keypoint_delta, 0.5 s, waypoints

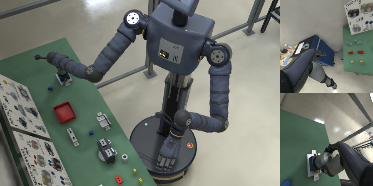R -453 1551 1351, 1 100 -1, 11 1 99, 43, tips 13 18 124, 25 76 125, 5 75 125, -10 41 57, -22 41 52. L 141 1354 653, 0 100 0, 48 0 88, 96, tips 15 12 123, 21 -106 124, 4 -106 125, -13 -107 122, -28 -104 102. Base. Camera 1658, 2 80 60, 100 -2 0

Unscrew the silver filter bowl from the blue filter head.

R500500499538500526462500473t504543483i497476493m500478492r499500500l500501499 L501500499499500501499499501
